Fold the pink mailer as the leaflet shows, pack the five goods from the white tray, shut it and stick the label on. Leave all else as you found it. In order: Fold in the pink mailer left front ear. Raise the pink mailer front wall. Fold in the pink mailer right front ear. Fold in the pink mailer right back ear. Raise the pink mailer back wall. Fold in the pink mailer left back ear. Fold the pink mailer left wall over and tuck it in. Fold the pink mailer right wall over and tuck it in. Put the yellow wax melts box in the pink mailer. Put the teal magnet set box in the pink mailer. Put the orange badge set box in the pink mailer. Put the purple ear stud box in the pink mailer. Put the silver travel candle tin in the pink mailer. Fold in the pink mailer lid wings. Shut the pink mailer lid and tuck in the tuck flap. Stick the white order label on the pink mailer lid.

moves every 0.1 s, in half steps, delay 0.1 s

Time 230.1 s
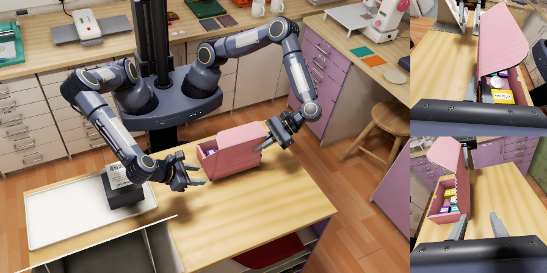C547 R508732422574557536537509408046e415669455 L553733454421556474463491593007e578663534

R509502555
R507494562
R521494563
R543496558
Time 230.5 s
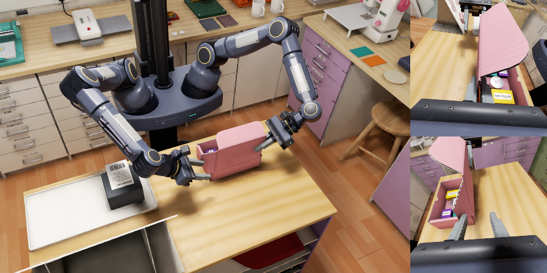C547 R510734431574557535537509407046e414666457 L553733454421556474464491593007e578663534

R557496547
R562498538
R562498532
R549498527
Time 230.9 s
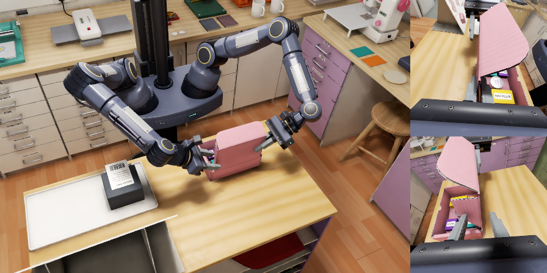C547 R520733440574558535537509408046e418664458 L553733454421556474464491593007e578663534

hold
hold
hold
R500498500499500498470
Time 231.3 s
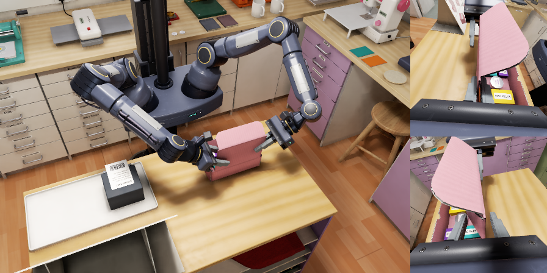C547 R527733444574557536537509408046e422665457 L553733454421556474463491593007e578663534

hold
hold
hold
hold
hold
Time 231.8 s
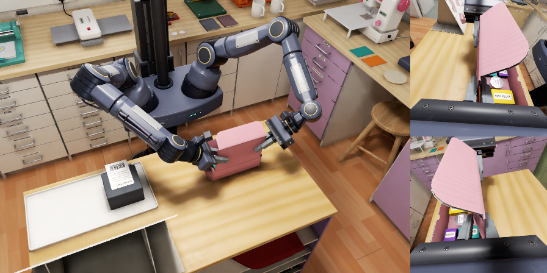C547 R527733444574557535537509408017e422665457 L553733454421556474464491593007e578663534

R498500501500500500492
R499500498500502500492
R499500498
hold
R499500498
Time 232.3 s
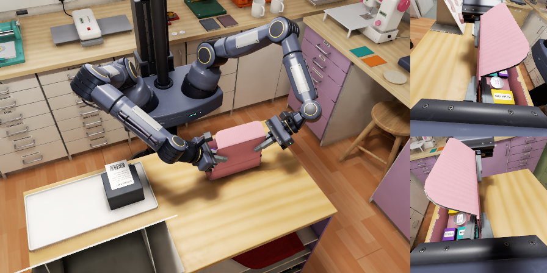C547 R527733443574557536537509408009e422665457 L553733454421556475464491593007e578663534

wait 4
R499500498500502500521
hold
hold
hold
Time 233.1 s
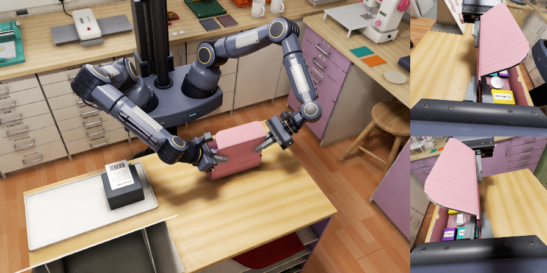C547 R527733443574557536537510408011e423665457 L553733454421556475464491593007e578663534

hold
hold
R492492501498500501528
R480484500e490484511
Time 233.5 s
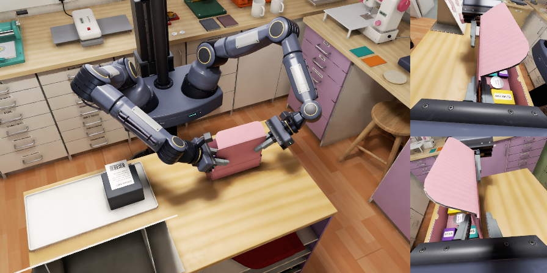C547 R527734443574557535537509407030e422665457 L553733454421556475464491593007e578663534

R465474494500500500520e479480516
R452464486e470478517
R443456479
R438452477
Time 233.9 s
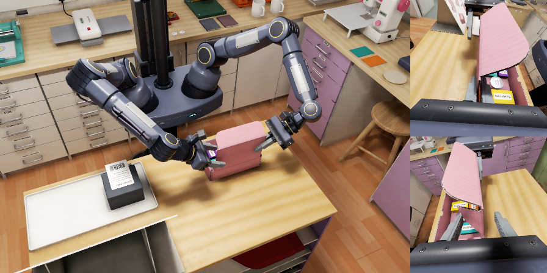C547 R521729441574557535537509407064e418661460 L553733454421556475464491593007e578663534

R438476498492498508486
R441514534482498523500
R449548568475498537472
R457562576471498543500
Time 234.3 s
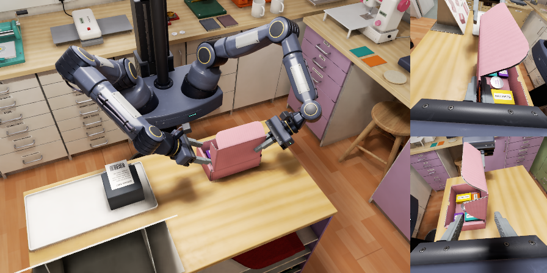C547 R508725441569565532537506407060e412654467 L553733454421556475464491593007e578663534

R477564567474498542481
R508564553479498537500
R527564536487498530500
R525558522491500519500
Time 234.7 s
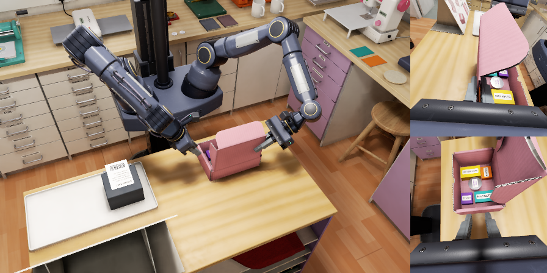C547 R504738455547586519537500407026e419644476 L553733454421556474464491593007e578663534

R514548511496500511500 L501508502
R506536508 L499504503
R502522504 L500502500500498496540
L500502500500498496540
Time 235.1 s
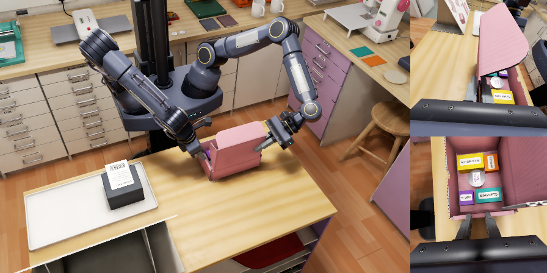C547 R508748458539591516537500407026e429646474 L553733454421556475464491593007e578663534

L500502500500498496540
L500502500501498497540
L498498501499500498540
L498498501499500498540
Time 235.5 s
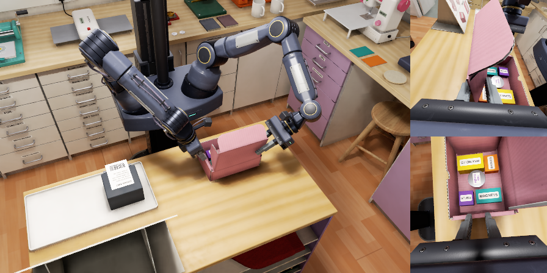C547 R508748458539590516537500407027e429646474 L553734454422557474463491593034e578663534

L498498501500500500540
L498498501500500500540
L498498501500500500540
hold
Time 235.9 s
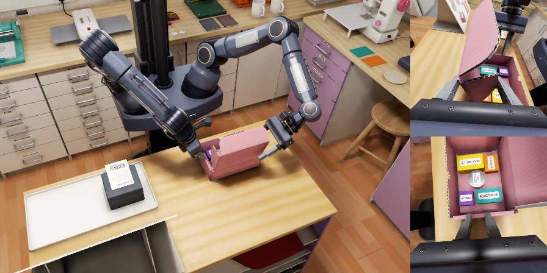C547 R508748458539590516537500407027e429646474 L553733454422557474463491593082e578663534

hold
hold
L498486505510502489500
L496464511528506470500
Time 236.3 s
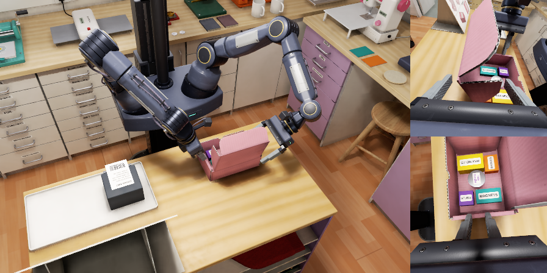C547 R508748458539590516537500407027e429646474 L553733454422557474463491593108e578663534

L490450511542510456500
L484454509545512448500
L476468504543514444492
L463484496539516444500
